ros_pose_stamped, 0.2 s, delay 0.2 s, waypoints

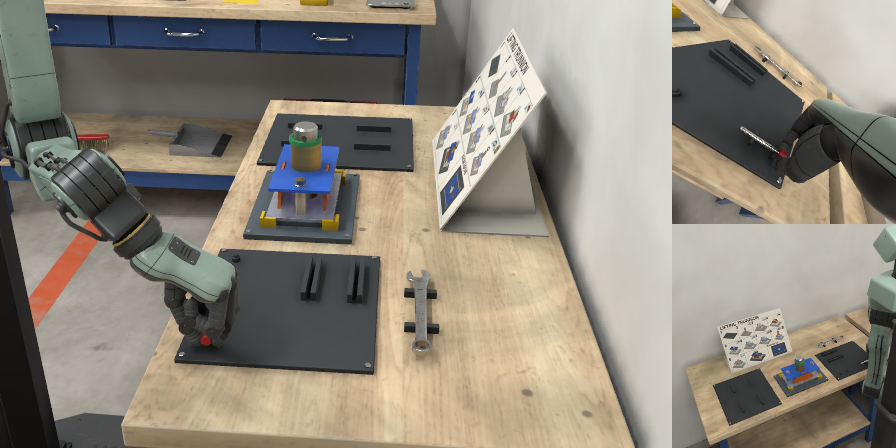R 393 -248 880, 1 -2 -100, 100 2 1, 0, tips 20 42 148, 22 70 150, 8 52 80, -13 49 71. Base. Camera 643 -1076 1512, -8 88 -47, 100 10 1
pose: {position: {x: 0.3927, y: -0.2477, z: 0.8798}, orientation: {x: 0.701, y: 0.713, z: -0.002, w: 0.010}}
gripper: {position: 0.0004}
thumb: {thumb_x: 0.0197, thumb_y: 0.0417, thumb_z: 0.1481}
index: {index_x: 0.0220, index_y: 0.0702, index_z: 0.1497}
middle: {middle_x: 0.0082, middle_y: 0.0523, middle_z: 0.0801}
ring: {ring_x: -0.0133, ring_y: 0.0493, ring_z: 0.0713}
base: {forward: 0.0000, left: 0.0000, turn_left: 0.000}

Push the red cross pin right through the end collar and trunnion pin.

pose: {position: {x: 0.3921, y: -0.2472, z: 0.8912}, orientation: {x: 0.701, y: 0.714, z: -0.002, w: 0.009}}
gripper: {position: 0.0007}
thumb: {thumb_x: 0.0214, thumb_y: 0.0575, thumb_z: 0.1432}
index: {index_x: 0.0243, index_y: 0.0551, index_z: 0.1440}
middle: {middle_x: 0.0082, middle_y: 0.0533, middle_z: 0.0761}
ring: {ring_x: -0.0133, ring_y: 0.0506, ring_z: 0.0676}
base: {forward: 0.0000, left: 0.0000, turn_left: -0.001}
